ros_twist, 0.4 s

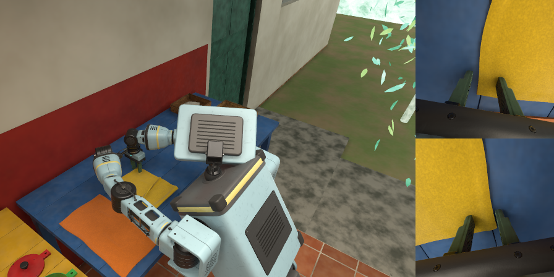R 683 -82 14, -3 0 -100, 100 -2 -3, 36. L 689 86 14, -3 0 -100, -100 2 3, 40. Base. Camera -262 712 1090, 43 -69 -59, -83 -56 5

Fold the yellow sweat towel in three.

right_twist: {linear: {x: -0.026, y: 0.001, z: -0.002}, angular: {x: 0.00, y: 0.00, z: 0.00}}
right_gripper: {position: 0.010}
left_twist: {linear: {x: -0.029, y: -0.002, z: -0.002}, angular: {x: 0.00, y: 0.02, z: 0.00}}
left_gripper: {position: 0.010}
cmd_vel: {linear: {x: 0.000, y: 0.000}, angular: {z: 0.000}}
